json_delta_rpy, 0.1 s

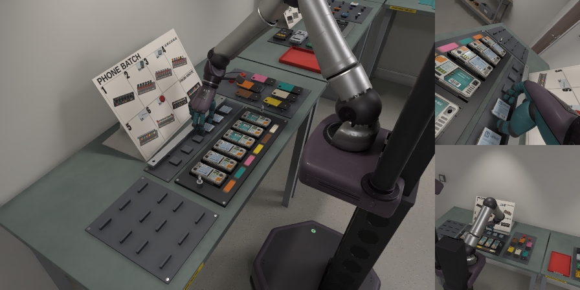R 520 58 12, 0 0 -100, 0 100 0, 45, tips 15 17 125, 24 77 126, 7 77 125, -10 40 66, -22 39 59. Camera 5 819 737, 39 -64 -67, -85 -52 0

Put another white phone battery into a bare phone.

{"arm": {"position": {"x": -0.1, "y": -0.7, "z": -0.9}}}
